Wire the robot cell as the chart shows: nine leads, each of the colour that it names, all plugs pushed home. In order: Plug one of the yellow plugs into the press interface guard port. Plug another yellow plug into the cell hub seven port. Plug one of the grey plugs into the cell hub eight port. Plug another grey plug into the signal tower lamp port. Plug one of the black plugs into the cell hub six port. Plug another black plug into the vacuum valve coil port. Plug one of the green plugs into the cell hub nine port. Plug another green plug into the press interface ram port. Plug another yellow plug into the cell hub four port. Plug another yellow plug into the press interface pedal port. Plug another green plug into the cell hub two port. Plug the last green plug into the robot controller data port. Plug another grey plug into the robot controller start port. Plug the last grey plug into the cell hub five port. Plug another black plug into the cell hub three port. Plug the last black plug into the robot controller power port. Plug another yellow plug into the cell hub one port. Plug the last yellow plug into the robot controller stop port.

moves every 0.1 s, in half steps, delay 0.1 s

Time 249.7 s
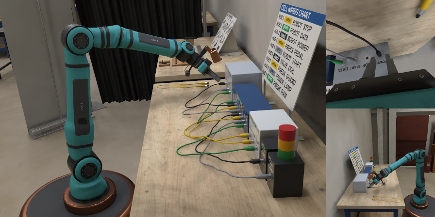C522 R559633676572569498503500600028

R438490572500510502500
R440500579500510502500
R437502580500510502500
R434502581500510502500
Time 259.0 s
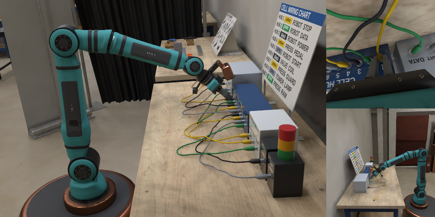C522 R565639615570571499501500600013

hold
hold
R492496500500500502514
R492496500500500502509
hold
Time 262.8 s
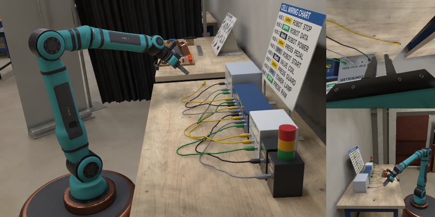C522 R520625687567572515478499598024

R525514526500474498500
R532516535500464498500
R537518538501460498500
R539518539501458498500
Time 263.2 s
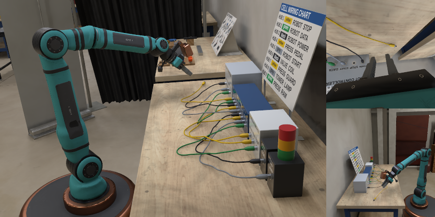C522 R524628692564572525464500593028

R540518539503458497500
R541516538504456497500
R539518536504456498500
R539520538502456497500
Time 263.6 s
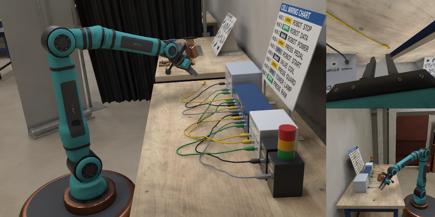C522 R531631699557572541442499581028

R538522539502456497500
R540520540503456497500
R537524539503456497500
R533528537503458497500
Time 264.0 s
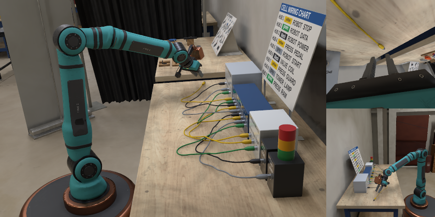C522 R538636705545571555423500564028

R523530533503460498500
R514532524502464499500
R508526516502470499500
R503520510500478500500
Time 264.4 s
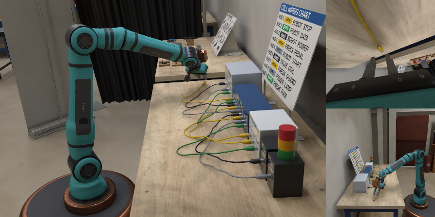C522 R542641710534570563412500547028

R500512504
R498504501500494500500
hold
hold
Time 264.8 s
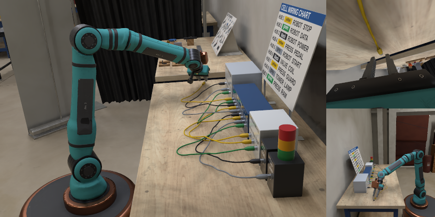C522 R543644712527570566408500538028

hold
R501510502
R502520506500498500500
R505530507
R503530503
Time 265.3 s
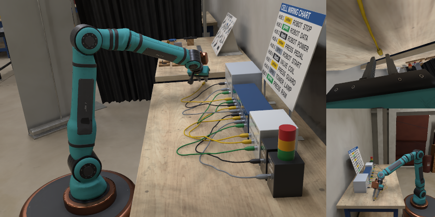C522 R543645712527570566408500538028

R500522500
hold
hold
hold
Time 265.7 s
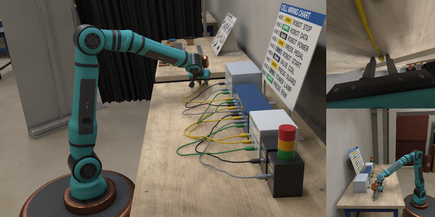C522 R544650713527570567407500537028

R497496499500500500472
hold
hold
hold
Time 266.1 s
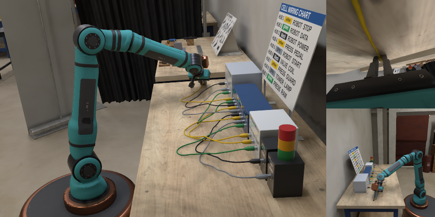C522 R544650713527570566407500537013

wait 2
R499482498
R500464496
R499446487502508499500
R497438477502516499500
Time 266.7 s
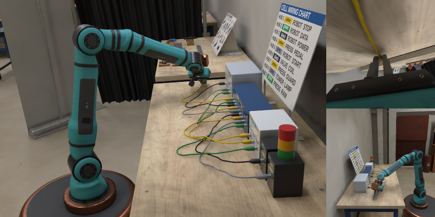C522 R544648713527570567407500537013

R497446467502528499500
R498460457500536500500
R498472452500542500500
R499478450500542500500
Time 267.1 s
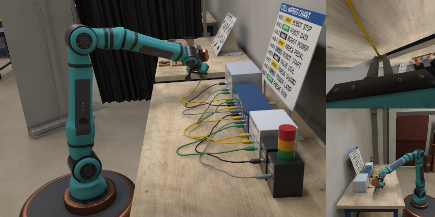C522 R544639707537569562414499552013

R500476450500544500500
R502478449500544500500
R501478449499544498500
R499478450499544499500
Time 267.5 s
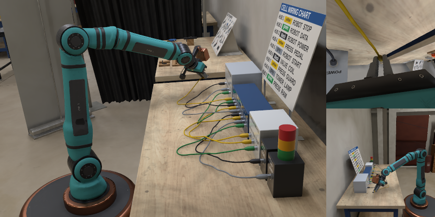C522 R544636700549570552428499569013

R498478452499544499500
R499480450500544500500
R503482443500544500500
R509484435500544500500
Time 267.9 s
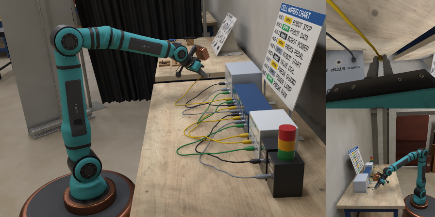C522 R544633691562570536450499587013

R515488424500544500500
R523490416500544500500
R526490409500544500500
R529490406498544499500
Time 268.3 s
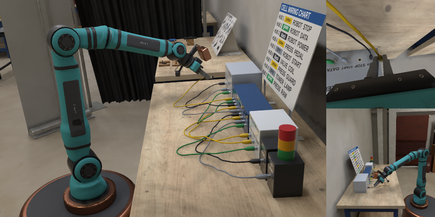C522 R547631679569570520473498596013

R533502413499542498500
R536520425498536498500
R534538448500526498500
R532548468500518500500
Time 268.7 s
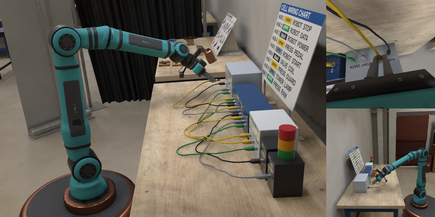C522 R553633665572569504496499600013

R528540487
R524526494
hold
R506502498
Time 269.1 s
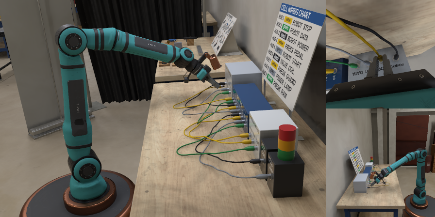C522 R558639663572569500501499600013

hold
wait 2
R502496498
R506494498
R510494498
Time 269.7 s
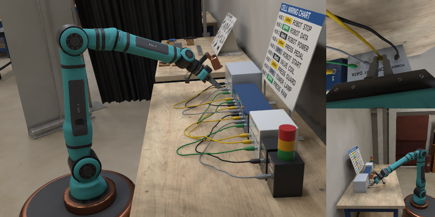C522 R559640662572569500501499600013

R510492498
R510494498
R510494498
R510496498
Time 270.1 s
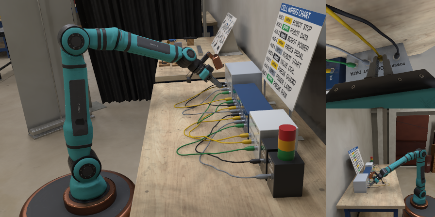C522 R561639662572569500501499600013

R510496498
R510496500500500498500
R512496500
R514496500
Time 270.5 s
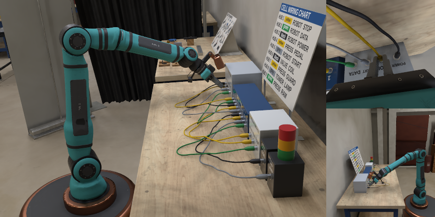C522 R563639662572570500501499600013

R514498500500500496500
R516498500
R516498500
R512498500
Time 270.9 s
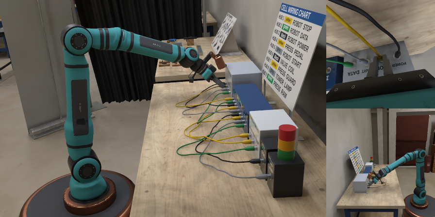C522 R564639662572569499502499600013

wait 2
R506496500
R502496500
R498496500
R494496500500500500500
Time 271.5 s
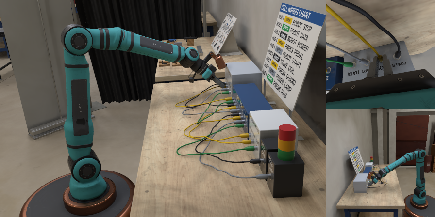C522 R564639662572569499502499600013

hold
hold
hold
R496496498500498500514
R496496498500498500513
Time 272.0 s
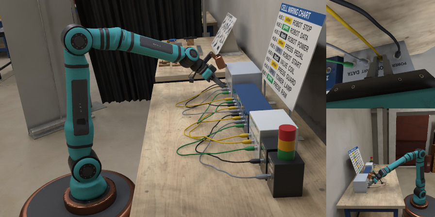C522 R564639662572569499502499600013

hold
hold
R494492500
R482472500
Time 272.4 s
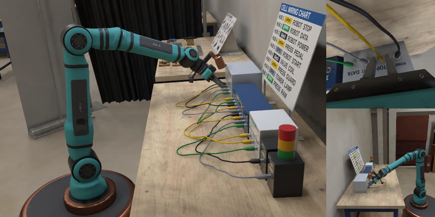C522 R564639662572569500501499600026

R468450500
R456432501
R454428501
R452424501
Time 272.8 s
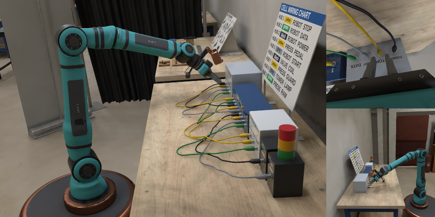C522 R559631663572569500501499600026

R456426501
R466444500
hold
hold
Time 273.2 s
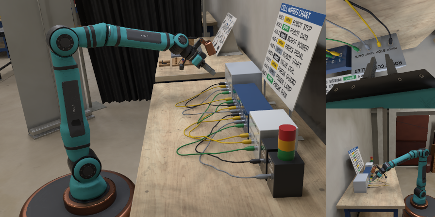C522 R552620663572569500501499600026

hold
hold
R492490476500500500540
R485482452500500498540
R475474420500500498540
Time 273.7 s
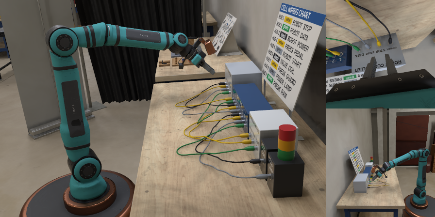C522 R552620662572569500501499600026

R469470400502502496533
R465464386
R464462383500502496500
R464460383
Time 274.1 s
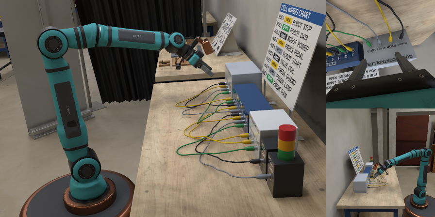C522 R548616648573568500502499600080

R466462381498500496500
R466462381
R468460381500500496500
R468458383500502496500
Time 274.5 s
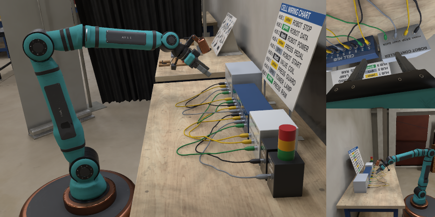C522 R542610628575567500501499600080

R468456380500502496500
R466456377498502496500
R466456375498500496500
R464460375498500496500
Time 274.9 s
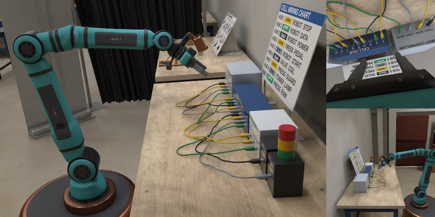C522 R537603608576565500502499600080

R464464377500502496500
R466468380500502496500
R468470386498502496500
R470472395
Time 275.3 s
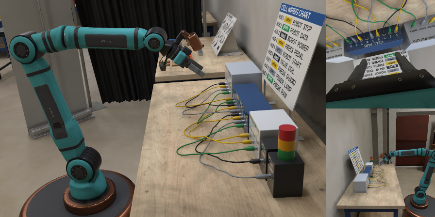C522 R531597587578563500502499600080

R472474404498502498500
R477476422
R481482444500500498500
R487488466
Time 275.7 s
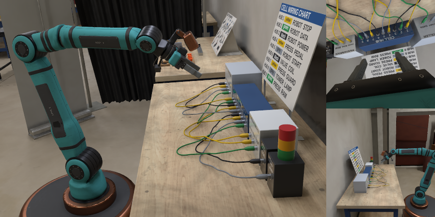C522 R527592570578562499502499600080

hold
hold
hold
hold
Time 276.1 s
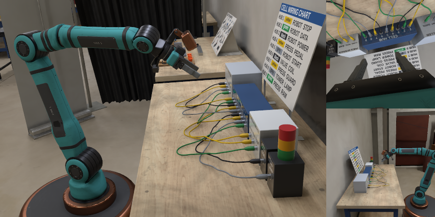C522 R525591566579562499502499600080

hold
hold
R498498502
hold
